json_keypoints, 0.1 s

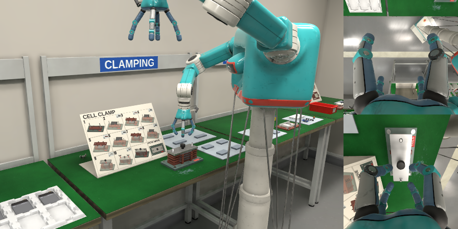R 346 -148 158, 0 0 -100, 0 100 0, 50, tips 0 -31 123, 32 0 123, 0 32 123, -32 0 123. L 427 335 616, 0 0 -100, 0 -100 0, 126, tips 0 73 123, 73 0 123, 0 -73 123, -73 0 123. Base. Camera 313 1237 614, 6 -97 -25, -100 -7 2
{"right": {"points": [345.3, -148.4, 278.3, 345.5, -182.8, 158.2, 345.6, -113.3, 158.4], "thumb": [0.0, -31.3, 122.9], "index": [31.7, 0.0, 123.0], "middle": [0.0, 31.6, 122.9], "ring": [-31.8, 0.0, 122.8]}, "left": {"points": [427.7, 335.1, 736.1, 427.5, 262.1, 616.1, 427.5, 408.2, 616.1], "thumb": [0.0, 72.7, 123.1], "index": [72.8, 0.0, 123.1], "middle": [0.0, -72.8, 123.1], "ring": [-72.8, 0.0, 123.1]}, "base": [0.0, 0.0, 0.000]}

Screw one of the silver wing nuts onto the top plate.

{"right": {"points": [345.8, -148.3, 278.5, 345.9, -182.9, 158.4, 346.0, -113.1, 158.6], "thumb": [0.0, -31.4, 122.9], "index": [32.0, 0.0, 122.9], "middle": [0.0, 32.5, 123.1], "ring": [-32.0, 0.0, 122.7]}, "left": {"points": [428.3, 335.1, 736.5, 428.2, 262.0, 616.5, 428.2, 408.1, 616.4]}, "base": [-0.8, -0.6, 0.011]}
